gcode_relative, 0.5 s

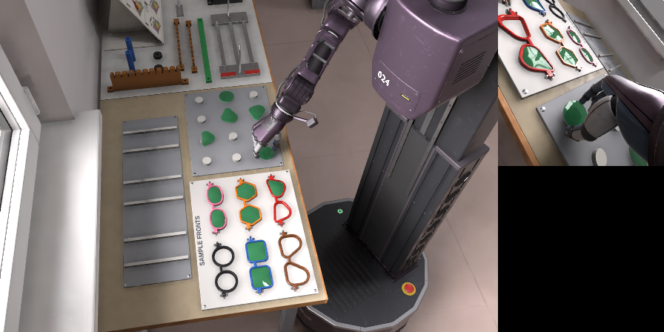R 258 -233 17, 2 0 -100, 100 -2 2, 27, tips 12 12 105, 13 67 105, 6 37 59, -9 35 52, -18 34 48. Base. Camera 761 428 1119, -32 -48 -82, -83 55 1

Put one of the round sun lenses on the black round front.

G91 G1 X7.8 Y8.1 Z16.0 A0.0 B0.0 C0.0 S12.2
